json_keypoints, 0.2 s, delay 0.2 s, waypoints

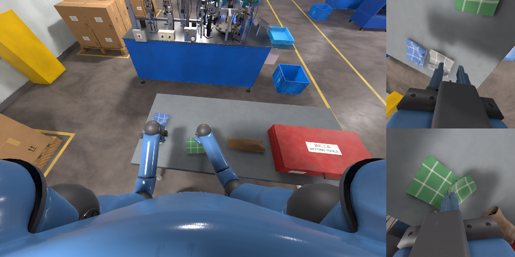R 504 -58 881, 24 -1 -97, 72 -67 18, 2. L 489 191 959, 31 1 -95, -95 -3 -31, 34. Base. Head 0 58. Camera 99 0 1682, 53 0 -85, 0 -100 0
{"right": {"points": [474.5, -56.9, 997.2, 495.6, -50.0, 878.7, 511.6, -65.0, 882.8]}, "left": {"points": [451.3, 189.8, 1072.9, 463.1, 189.9, 950.5, 514.6, 191.3, 967.4]}, "base": [0.0, 0.0, 0.000], "head": [-0.001, 1.013]}

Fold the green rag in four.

{"right": {"points": [461.2, -46.3, 993.5, 486.3, -39.9, 875.9, 503.3, -52.3, 880.8]}, "left": {"points": [459.4, 196.4, 1078.2, 466.8, 196.5, 955.3, 518.9, 197.9, 970.5]}, "base": [-0.1, -0.2, 0.000], "head": [0.012, 1.012]}
